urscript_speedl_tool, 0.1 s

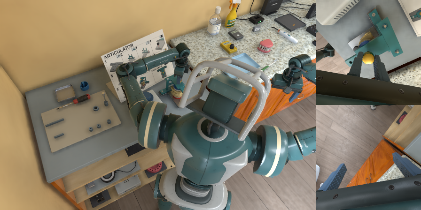R 556 831 673, 0 100 0, -97 0 25, 110. L 126 962 898, 0 100 0, 29 0 96, 26. Base. Camera 1119, 0 80 60, 100 -1 0

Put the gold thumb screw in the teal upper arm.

speedl(in_tool([0.000, 0.000, 0.000, 0.00, 0.00, 0.00]), a=5) # right
rq_move(0) # right
speedl(in_tool([0.000, 0.002, 0.026, 0.00, 0.00, 0.00]), a=5) # left
rq_move(254) # left
set_base([0.000, 0.000, 0.00])
